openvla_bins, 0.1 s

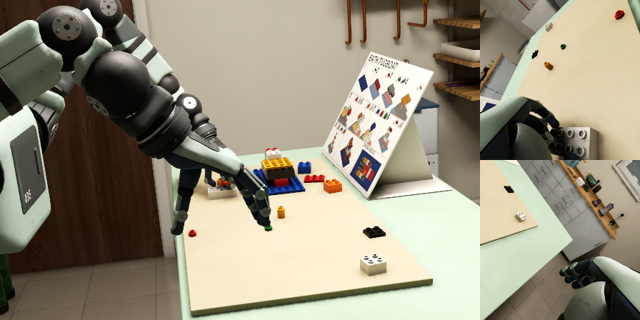R -25 72 785, 8 96 27, 97 -14 20, 81, tips 13 -10 103, 18 89 104, 3 89 105, -11 90 102. L -40 65 1495, 9 96 26, -77 -10 63, 22, tips 13 -15 90, 14 -64 91, 5 -36 62, -8 -34 55. Base. Camera 490, -8 -96 -27

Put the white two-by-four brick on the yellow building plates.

128 128 128 128 128 128 255 128 128 128 128 128 128 128 128 128 128 128 128 128 128 128 128 128 128 56 128 126 128 128 130 128 128 128 128 128 128 128 128 128 128
